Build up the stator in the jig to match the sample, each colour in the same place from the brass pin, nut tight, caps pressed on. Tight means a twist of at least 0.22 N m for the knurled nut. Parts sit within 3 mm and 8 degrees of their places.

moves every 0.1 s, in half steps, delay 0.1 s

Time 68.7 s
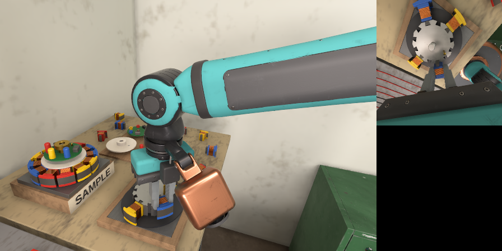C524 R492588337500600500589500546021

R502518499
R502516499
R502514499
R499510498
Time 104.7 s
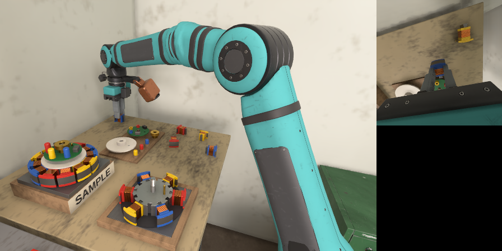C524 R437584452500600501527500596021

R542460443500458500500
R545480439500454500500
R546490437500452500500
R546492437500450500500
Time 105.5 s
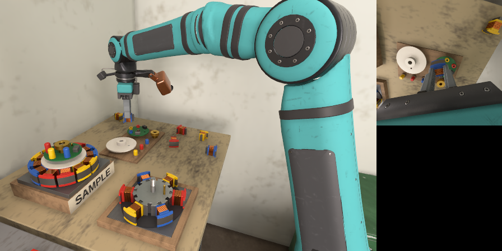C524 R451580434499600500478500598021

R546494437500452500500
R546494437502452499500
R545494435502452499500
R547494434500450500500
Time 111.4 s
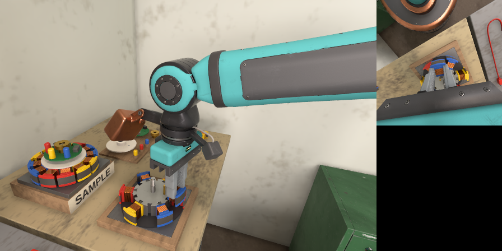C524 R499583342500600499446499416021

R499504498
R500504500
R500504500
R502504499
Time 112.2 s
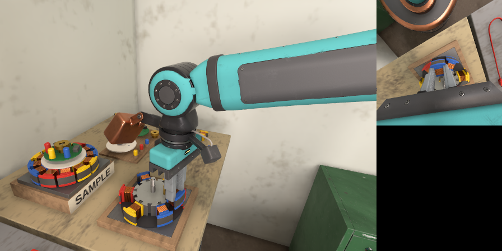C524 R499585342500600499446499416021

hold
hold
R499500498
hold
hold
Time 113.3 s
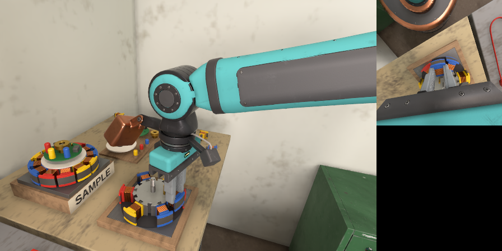C524 R499586342500600499446499416021

R502510499
R502512499
R500512500
R500510500
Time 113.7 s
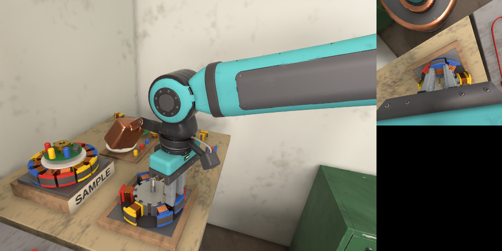C524 R499588342500600499446499416021

R502508499
hold
hold
hold
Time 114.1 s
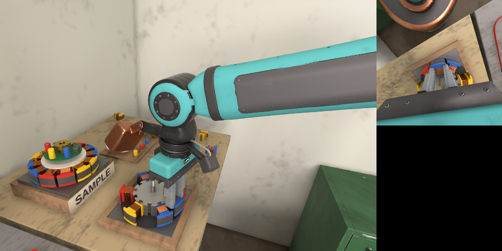C524 R499589342500600499446499416021

hold
R502498499500500500514
R502498499500500500510
hold
hold
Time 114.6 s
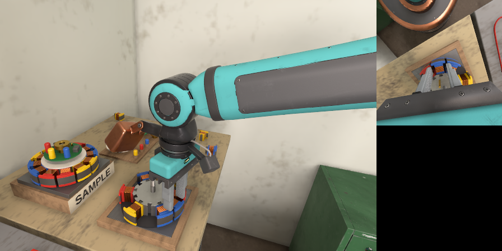C524 R499589342500600499446499416031

hold
hold
R500486500
R501470502
R502452510
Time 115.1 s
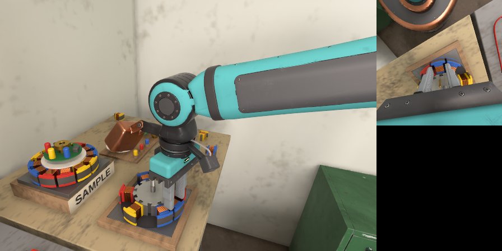C524 R499587342500600499446499416031

R506442526500500500505
R511450560500498500500
R518466594502498499508
R520482621502498499500
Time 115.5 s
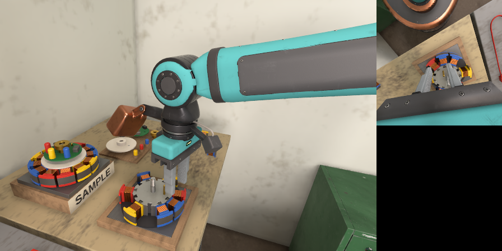C524 R500580349500600499447499415039

R518490633502498499500
R514494639
R508498641502496499500
R504500640
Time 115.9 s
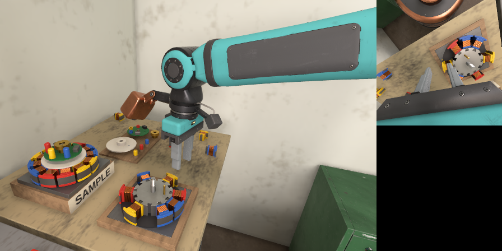C524 R502579373500600499448499415039

R499502640502496499504
R497500641
R499500640
R500500642
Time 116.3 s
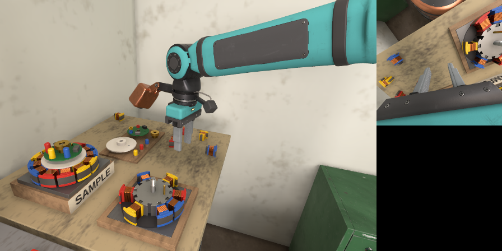C524 R502580392500600499449499414043

R500500642502498499500
R497500641
R497500641502498499504
R497502641
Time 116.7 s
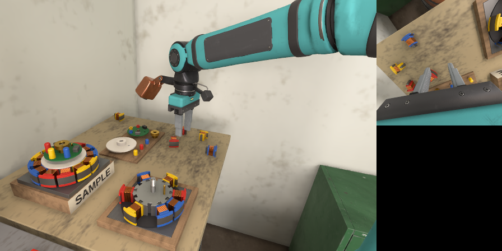C524 R501580417500600499450499414047

R497502641503498501500
R497502639
R497502634500496500500
R498514619
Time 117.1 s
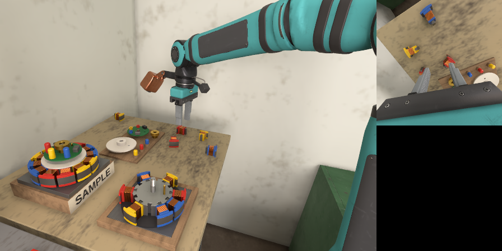C524 R501580436500600499451499413047

R498530598500498500505
R501542568
R501546540503500501496
R500540522
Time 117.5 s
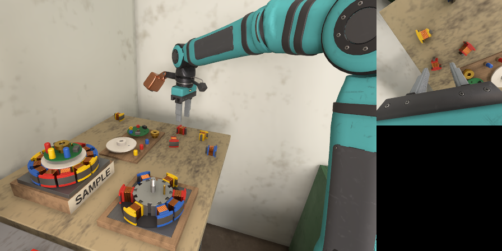C524 R500587450500600499451499413048

R501532513502500499500
R500522506
R501512504
R500506500
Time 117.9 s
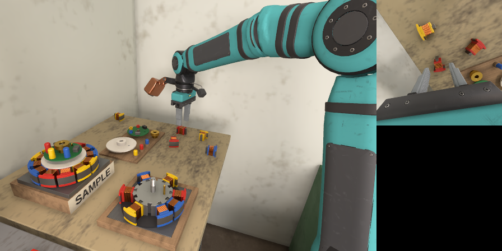C524 R500591451500600499451499413048

hold
hold
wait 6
R501502497
R501508497500502500500
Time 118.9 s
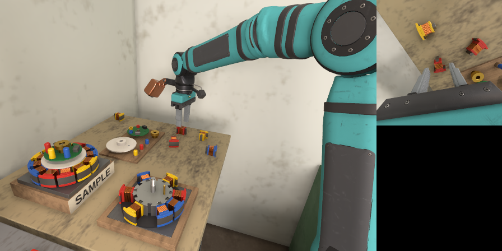C524 R500591451500600499451499413048

R501518497
R501524497
R501526497
R501522497
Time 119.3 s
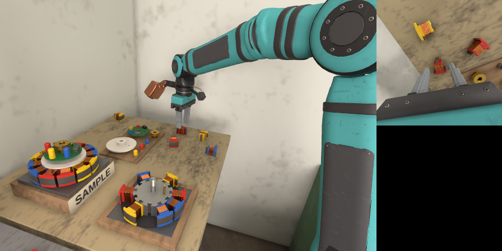C524 R500594451500600499451499413048

R501516497
R502510499
hold
hold
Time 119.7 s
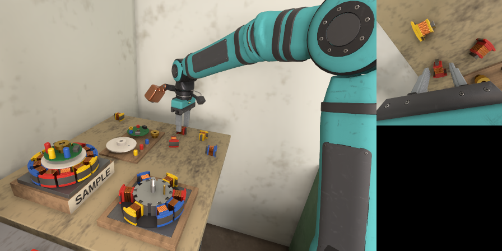C524 R501597451500600499451499413048

R501498497
R501498497500500500460
R501498497500500500460
R501498497500500500460
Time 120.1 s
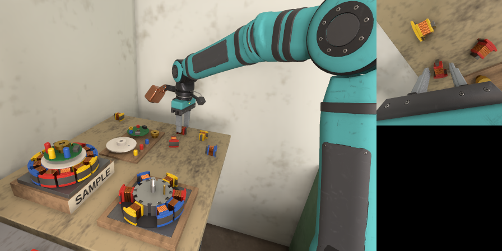C524 R501597451500600499451499413033

R501498497500500500478
hold
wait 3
R499486498
R499470498
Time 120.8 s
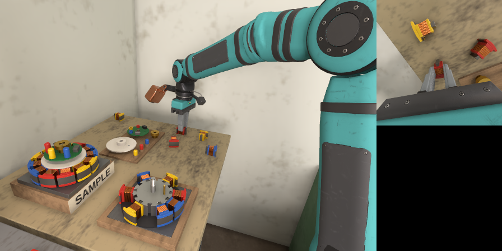C524 R501597451500600499451499413021

R500446496502502499500
R501430491503504501500
R502426471500516500500
R501432452500528500500
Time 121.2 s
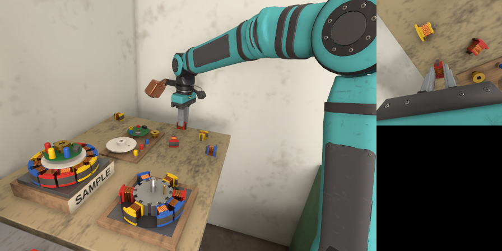C524 R501589450500600500448500414021

R500452435500540500500
R499470427500546500500
R500484423500548500500
R499490421500548500500
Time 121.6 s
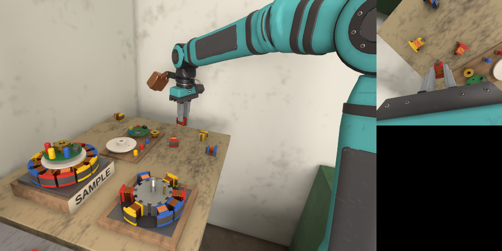C524 R501583440500600499430499428021

R501492420500548500500
R500492423500548500500
R500492423500548500500
R500492423500548500500
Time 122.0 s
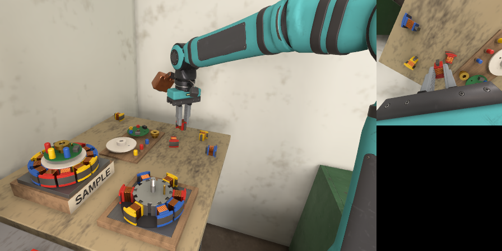C524 R500582428500600499414500449021

R500490423500550500500
R499492421500550500500
R500490423500550500500
R500492423500548500500
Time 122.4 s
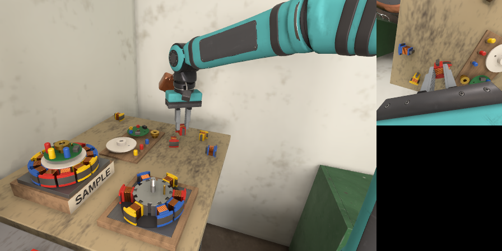C524 R500581415500600500403500477021

R502490422500548500500
R502492422500548500500
R502490422500548500500
R500490423500548500500
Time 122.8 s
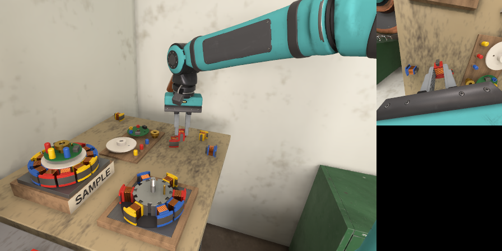C524 R500580403500600500400500504021

R500490423500548500500
R500492423500548500500
R502494422500548500500
R500494423498548501500
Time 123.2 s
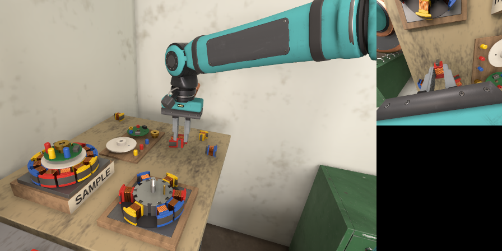C524 R500579391500600501404500530021

R502492422498550501500
R502492424498550501500
R502490424500548500500
R502492424500548500500
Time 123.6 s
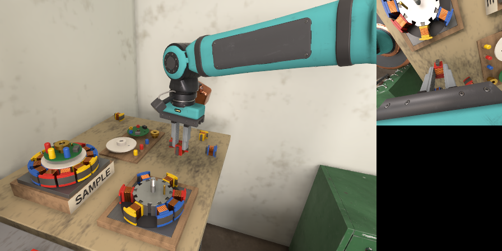C524 R500579380499600500414499551021

R500492423500548500500
R500492423500548500500
R500494423498548501500
R500492425498548501500
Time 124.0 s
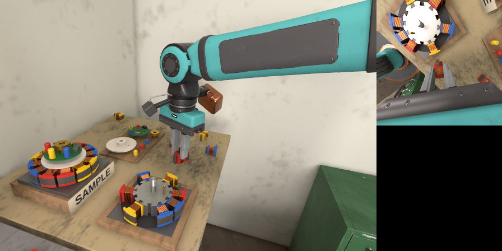C524 R499578367500600501433499574021

R501492431498544501500
R502494439500540500500
R500504451500530500500
R498514462498522501500
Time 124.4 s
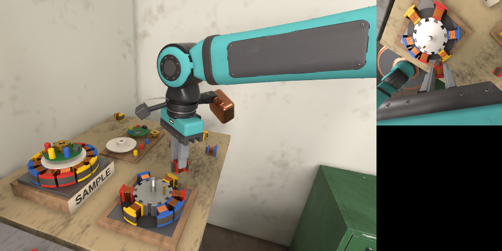C524 R499578358500600501450499587021

R497520475
R497522486
R498518494500502500500
R499512498
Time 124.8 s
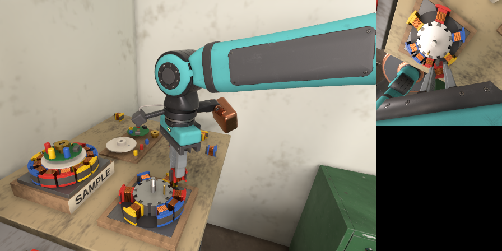C524 R499581356499600500453500588021

hold
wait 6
R500498500
hold
hold
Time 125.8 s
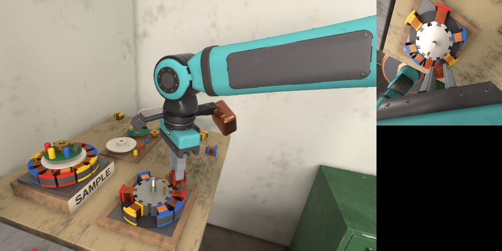C524 R498582356500600500453499588021

R502498499
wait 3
R502498499
hold
R502500499
R500502500
R500504500
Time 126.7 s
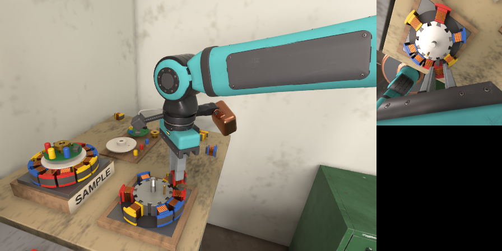C524 R498583356499600500453499588021

R500506500
R502506499
R502506499
R502506499
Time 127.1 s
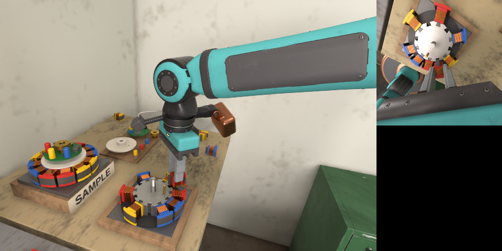C524 R498584356499600500453499588021

R502506499
R502506499
R504506499
hold
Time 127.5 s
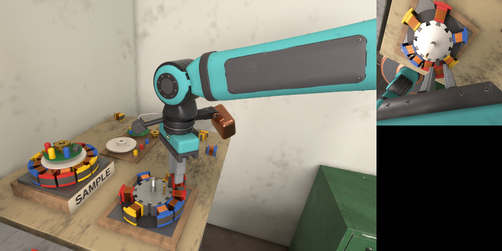C524 R498585356500600500453499588021

R502502499
R501500497
hold
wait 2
R502502499
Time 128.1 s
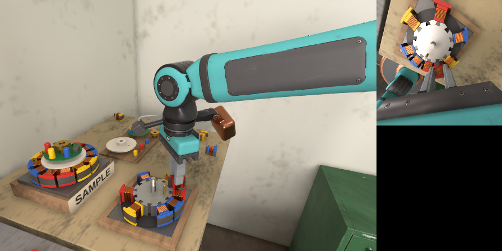C524 R498586356499600501453499589021

R502504499
R502510499
R502512499
R501512497
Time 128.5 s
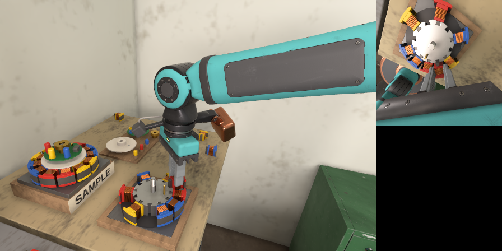C524 R498587356499600501453499588021

R502512499
R502508499
R502506499
hold
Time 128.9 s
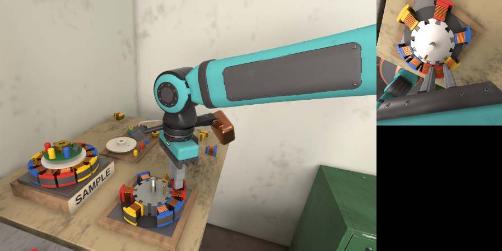C524 R498589356499600501453499588021

hold
hold
hold
R502500499500502500514
R502498499500502500510
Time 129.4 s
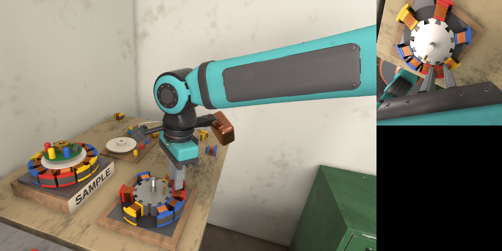C524 R498589356499600501454499589026

hold
hold
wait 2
R501486497
R500474500
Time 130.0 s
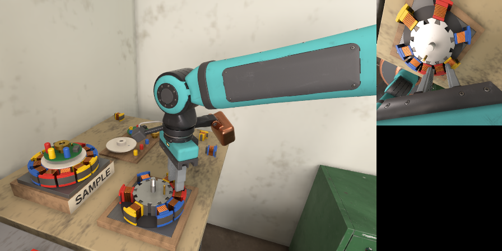C524 R498589356500600500454499589031

R497456508
R488446524499504503504
R470454555498512505500
R454470585495518509500
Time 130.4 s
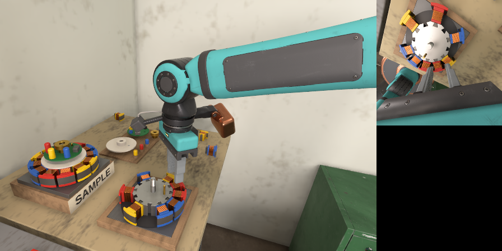C524 R496582361498600500457499590035

R443486606495522510500
R438492617494524513500
R437494619497524514500
R436496622497526514500
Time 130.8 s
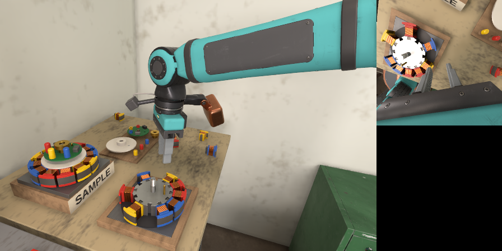C524 R487580376492600497467500594035

R436496622497526514505
R436496622497526514503
R436494622499526513500
R436494622499526513500
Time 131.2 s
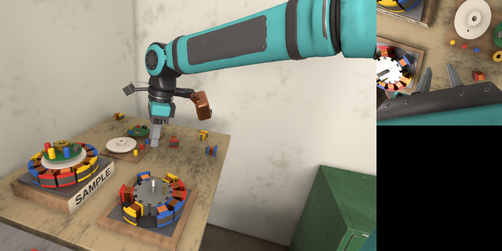C524 R477580395485599497481500598038

R436494622500526515500
R435494620500526515504
R435494620501526514500
R434494621501524514500
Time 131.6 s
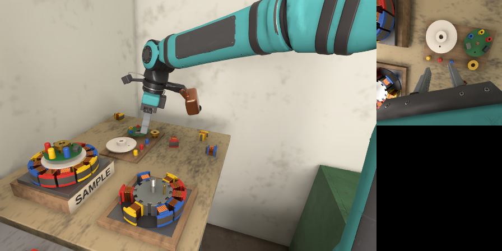C524 R466579414477597499494500600042

R434496621501524514500
R434496623501524514500
R434496621501526514500
R434494623503526514504
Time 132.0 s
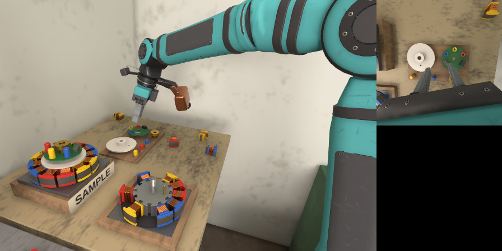C524 R456579434470595502508500600042

R433494623503526514500
R429494620503526514500
R426498617503526512500
R422502612504524509500
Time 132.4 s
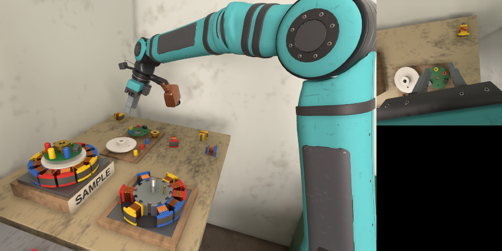C524 R443579455464593508523500597046

R418506608503524507500
R415510600503522503505
R423520588503520503500
R436530572503516501497
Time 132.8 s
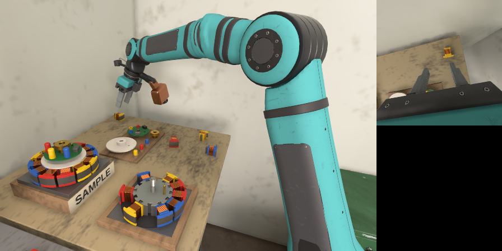C524 R431581471464592513534500594049

R457540549
R475544529
R487538516
R494530507
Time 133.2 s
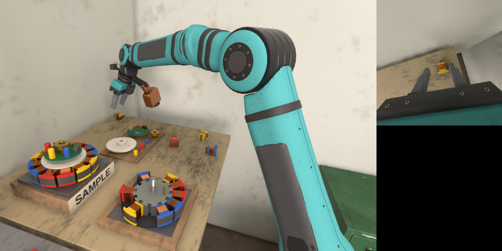C524 R426587476464592515537499593048

R497520503
R498512501
R500506500
hold
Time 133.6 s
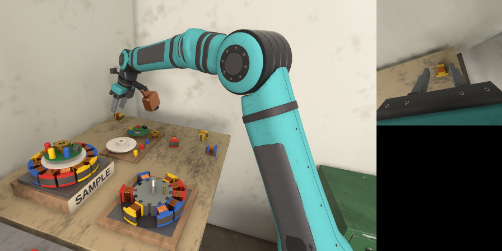C524 R426590477464592515537499593048

hold
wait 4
R500494496
hold
hold
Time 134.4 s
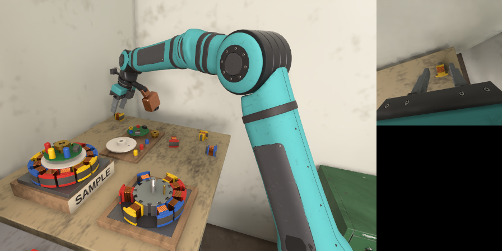C524 R426590477464592515537499593048

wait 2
R499502498
R500510500
R500520500500498500500
R500526500
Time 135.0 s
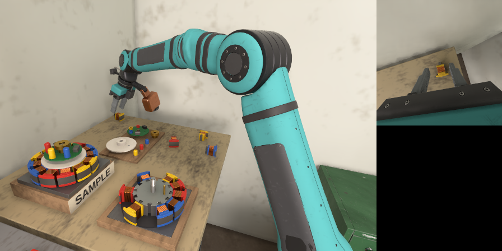C524 R426591477464592515537499593048

R499526498
R501522497
R501516497
R501510497
